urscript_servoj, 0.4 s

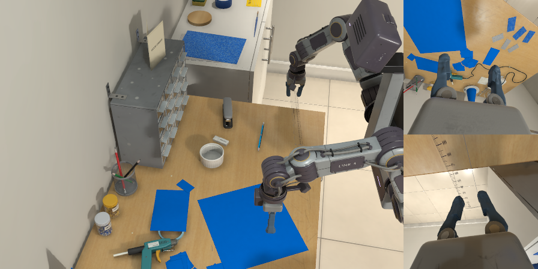R joints 151 45 -37 97 13 -31 29, 262 -542 48, 0 -1 -100, 100 -2 0, 25. L joints 159 2 -7 86 -1 -73 -6, 426 268 306, 0 0 -100, 0 100 0, 72. Torso joints 380. Base. Camera 554 1058 1400, 4 -71 -71, -100 -4 -2
servoj([2.6269, 0.7862, -0.6486, 1.6930, 0.2283, -0.5360, 0.5127]) # right
rq_move(165) # right
servoj([2.7785, 0.0389, -0.1173, 1.4969, -0.0209, -1.2797, -0.1035]) # left
rq_move(0) # left
set_torso([0.380])
set_base([0.000, 0.000, 0.0000])

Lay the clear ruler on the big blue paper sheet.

servoj([2.6373, 0.7738, -0.6460, 1.7074, 0.2347, -0.5390, 0.5243]) # right
rq_move(185) # right
set_base([0.000, 0.000, -0.0002])
